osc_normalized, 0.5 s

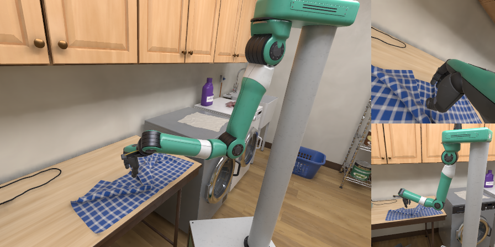R 604 -26 857, 7 -16 -99, 43 -89 17, 43, tips 21 26 153, 30 89 154, 6 90 155. Camera 517 780 1393, -17 -92 -35, -99 15 8

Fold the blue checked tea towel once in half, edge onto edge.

[0.600, -0.194, -0.070, 0.187, 0.067, -0.009, 0.28, 0.000, 0.000, 0.000, 0.000, 0.000, 0.000, 0.000, 0.000, 0.000]
